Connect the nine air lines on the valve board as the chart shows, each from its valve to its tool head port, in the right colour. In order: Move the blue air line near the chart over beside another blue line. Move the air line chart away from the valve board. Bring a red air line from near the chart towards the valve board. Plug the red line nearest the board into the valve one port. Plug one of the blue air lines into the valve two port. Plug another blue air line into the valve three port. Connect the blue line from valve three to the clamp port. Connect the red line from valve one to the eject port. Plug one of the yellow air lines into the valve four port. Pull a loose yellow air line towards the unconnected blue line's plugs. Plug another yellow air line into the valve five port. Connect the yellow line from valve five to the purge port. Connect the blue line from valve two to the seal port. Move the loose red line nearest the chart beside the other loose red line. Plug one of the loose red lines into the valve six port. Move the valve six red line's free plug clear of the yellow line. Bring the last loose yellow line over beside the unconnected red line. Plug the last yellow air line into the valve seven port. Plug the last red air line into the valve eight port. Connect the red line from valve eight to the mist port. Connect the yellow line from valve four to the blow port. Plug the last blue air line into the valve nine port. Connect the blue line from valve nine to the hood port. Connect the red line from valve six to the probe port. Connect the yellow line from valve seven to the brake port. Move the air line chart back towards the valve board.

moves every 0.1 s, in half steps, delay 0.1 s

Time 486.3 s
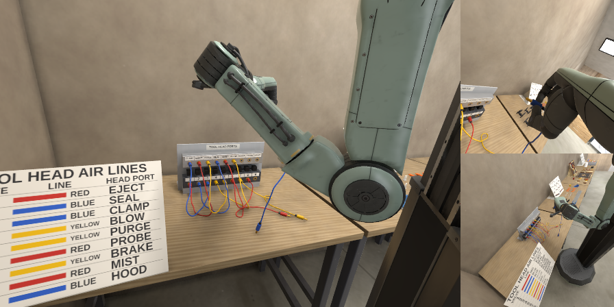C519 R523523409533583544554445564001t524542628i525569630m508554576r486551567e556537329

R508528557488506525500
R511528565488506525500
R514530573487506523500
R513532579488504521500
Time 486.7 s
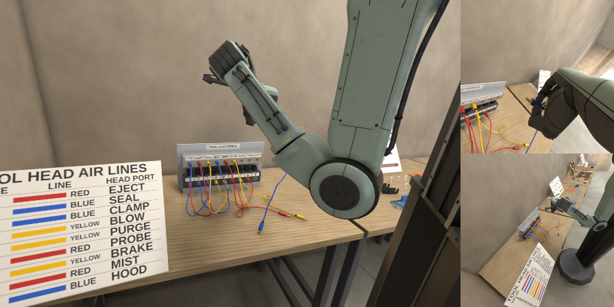C519 R524530421517592535567463565001t524542628i525569630m508554576r486551567e550538331

R514540587488504521500
R518550593488504521500t500505499i501494498
R520558594488504521500
R524566589486504520500
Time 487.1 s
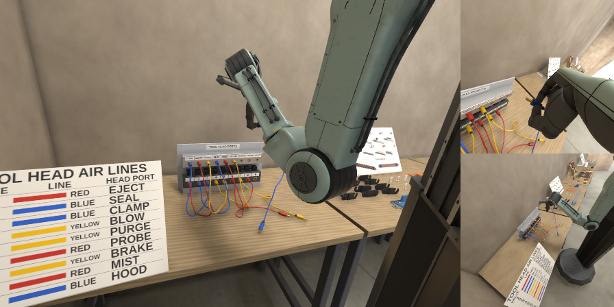C519 R527539440502597525574482565001t524542628i525569630m508554576r486551567e543537341

R528574576487502518500
R533580560489502515500
R537580542489502513500
R542580524491502514500
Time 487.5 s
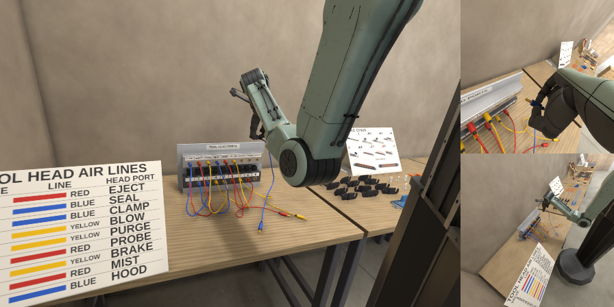C519 R532556456489598513577500564001t523541629i525568631m508554576r486551567e542536351

R541574511492502512500
R537562502492500507500
R529546499492500507500
R520532496494502508500
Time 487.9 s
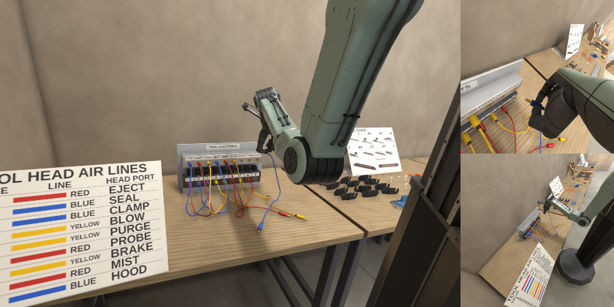C519 R540571460480598506577512563001t523541629i525568631m508554576r486551567e544536352

R512518497497502507500
R506508496
hold
hold
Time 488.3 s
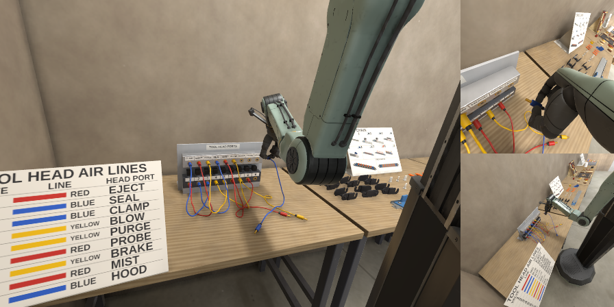C519 R543576459475597503577518562001t523541629i525568631m508554576r486551567e545536352

hold
hold
hold
hold
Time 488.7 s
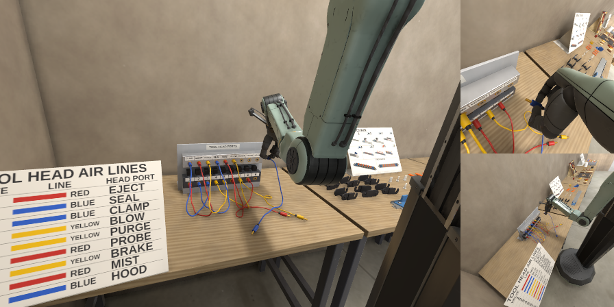C519 R543576459475597503577518562001t523541629i525568631m508554576r486551567e545536352

hold
hold
hold
hold
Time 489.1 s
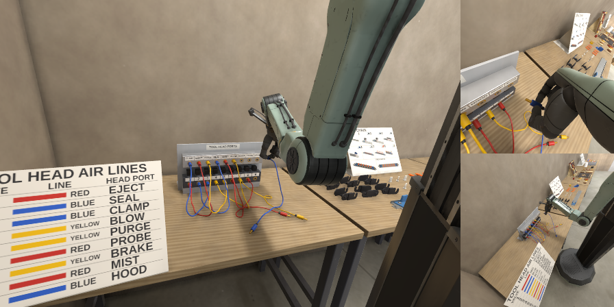C519 R543576459475597503577518562001t523541629i525568631m508554576r486551567e545536352

hold
hold
hold
hold
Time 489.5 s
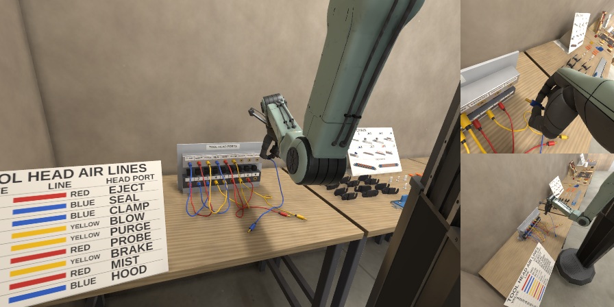C519 R543576459475597503577518562001t523541629i525568631m508554576r486551567e545536352

hold
hold
hold
hold
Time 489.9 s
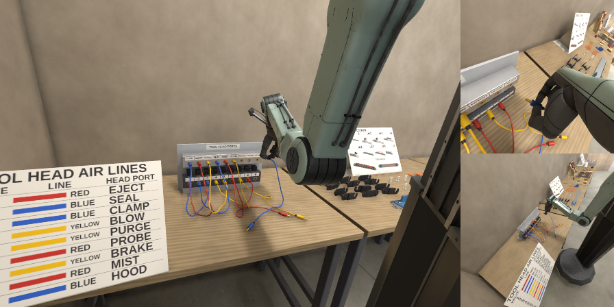C519 R543576459475597503577518562001t523541629i525568631m508554576r486551567e545536352

hold
hold
hold
hold
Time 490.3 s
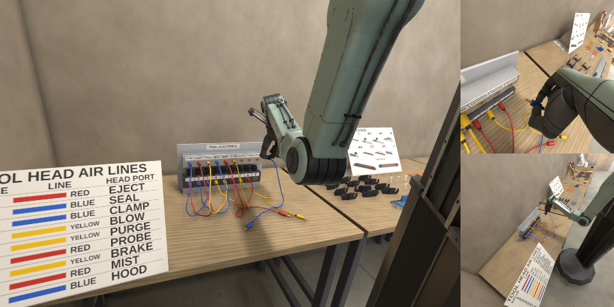C519 R543576459475597503577518562001t523541629i525568631m508554576r486551567e545536352

hold
hold
R500502500
R502516505496504503500
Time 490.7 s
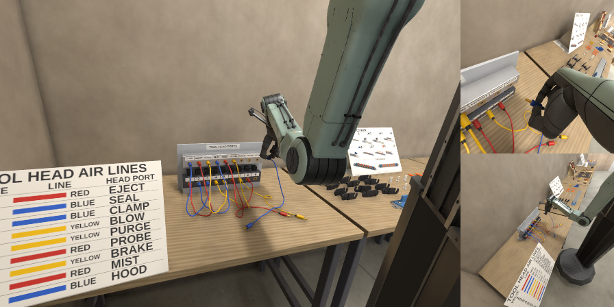C519 R543576459475597503577518562001t523541629i525568631m508554576r486551567e545536352

R505532513492510507500
R508552521488516512500
R509570528486520515500
R508580530485524517500
